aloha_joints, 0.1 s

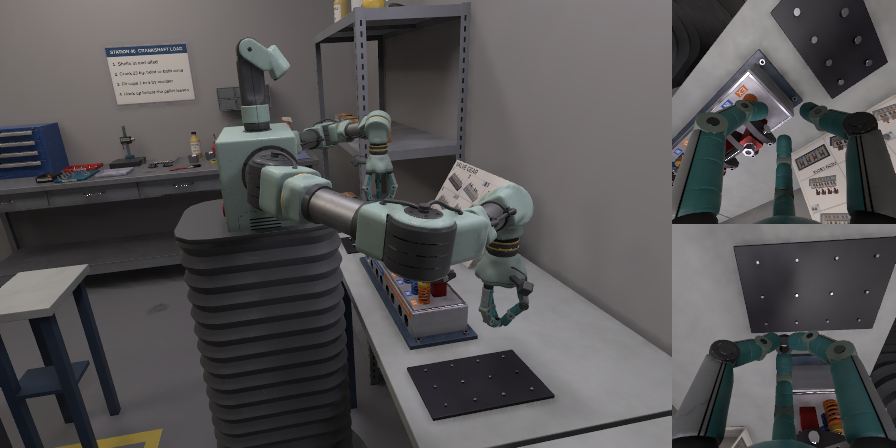R joints 80 63 -87 104 -128 103 42, 463 -369 131, 1 0 -100, -84 54 -1, 11, tips 0 -13 146, 11 7 145, -12 7 145. L joints 83 58 -74 125 -131 125 102, 398 272 218, 0 0 -100, 19 98 0, 38, tips 0 27 147, 24 -14 147, -23 -13 147. Torso joints 457. Base. Camera 34 -1056 625, 15 93 -34, 98 -18 -6
[1.455, 1.012, -1.300, 2.179, -2.285, 2.174, 1.787, 0.27, 0.000, 0.027, 0.147, 0.024, -0.014, 0.147, -0.023, -0.013, 0.147, 1.402, 1.102, -1.515, 1.822, -2.239, 1.801, 0.733, 0.08, 0.000, -0.013, 0.146, 0.011, 0.007, 0.145, -0.012, 0.007, 0.145, 0.457, 0.000, 0.000, 0.000]

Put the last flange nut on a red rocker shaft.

[1.430, 0.945, -1.269, 2.170, -2.319, 2.213, 2.004, 0.27, 0.000, 0.027, 0.147, 0.024, -0.014, 0.147, -0.023, -0.013, 0.146, 1.451, 1.038, -1.489, 1.952, -2.254, 1.908, 0.906, 0.00, 0.000, 0.002, 0.138, -0.007, -0.004, 0.134, 0.006, -0.003, 0.134, 0.457, 0.000, 0.000, 0.000]
